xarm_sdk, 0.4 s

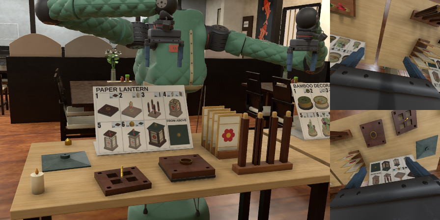R 718 -280 387, 0 0 -100, 0 -100 0, 110. L 688 346 366, 0 0 -100, 0 -100 0, 110. Base. Camera 1857 -632 473, -93 30 -21, 30 95 3
right.set_servo_cartesian([718.5, -279.8, 386.6, 179.9, 0.1, 0.0])
right.set_gripper_position(850)
left.set_servo_cartesian([688.5, 345.5, 366.3, 179.9, 0.2, -0.1])
left.set_gripper_position(850)
base.move(0.0, 0.0, 0.0)

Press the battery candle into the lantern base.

right.set_servo_cartesian([733.4, -340.4, 368.8, 179.9, 0.2, -3.8])
right.set_gripper_position(780)
left.set_servo_cartesian([687.6, 345.1, 367.0, 180.0, 0.1, 0.0])
base.move(-0.1, -0.1, 0.0)
